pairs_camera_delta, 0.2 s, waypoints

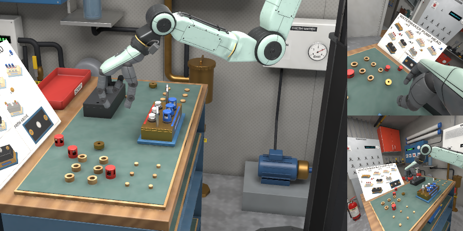R -159 -38 1446, 0 94 34, -100 -1 4, 22, tips 19 27 149, 20 85 150, 8 52 89, -13 48 80. Base. Camera 720, 1 -90 -43

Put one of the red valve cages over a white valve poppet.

position x=-51 y=+17 z=-2 rotation rx=+1.3 ry=+3.8 rz=+2.6 thumb thumb_x=+0 thumb_y=+0 thumb_z=+0 index index_x=+0 index_y=+0 index_z=+0 middle middle_x=+0 middle_y=+0 middle_z=+0 ring ring_x=+0 ring_y=+0 ring_z=+0
